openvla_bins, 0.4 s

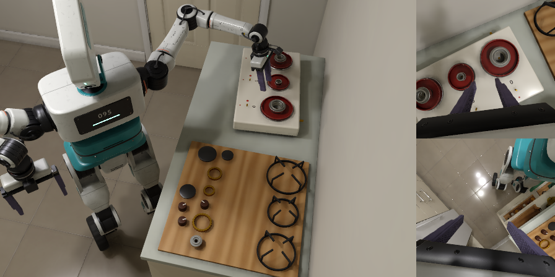R -519 194 1315, 0 60 80, 87 -40 30, 128. L 252 -241 1828, 21 66 72, -44 72 -53, 56. Base. Camera 1452, 0 -60 -80

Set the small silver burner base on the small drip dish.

128 128 128 128 128 128 255 100 180 89 130 158 177 111 128 128 128
